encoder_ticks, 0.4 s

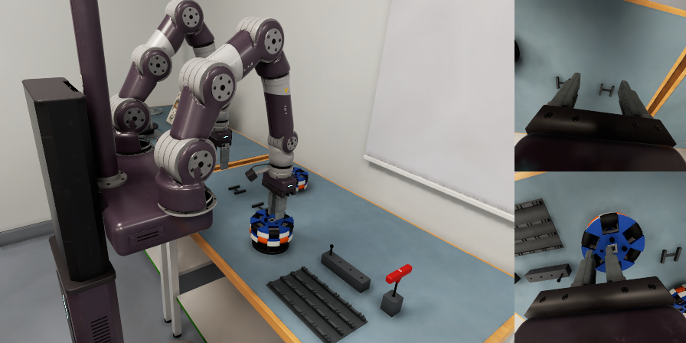R joints -7 22 26 118 2 15 6, 355 -147 127, -1 1 -100, 1 100 1, 22. L joints 0 30 -2 135 0 17 0, 355 188 163, 0 0 -100, 1 100 0, 70. Torso joints 771. Base. Camera -246 -859 669, 54 73 -41, 81 -58 4
1964,2296,2339,3393,2076,2220,2112,22,2044,2387,2027,3587,2050,2242,2046,70,771,0,0,2048

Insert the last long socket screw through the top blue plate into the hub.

2140,2379,2294,3264,2047,2310,1965,22,2044,2386,2027,3587,2049,2242,2047,70,771,0,0,2048
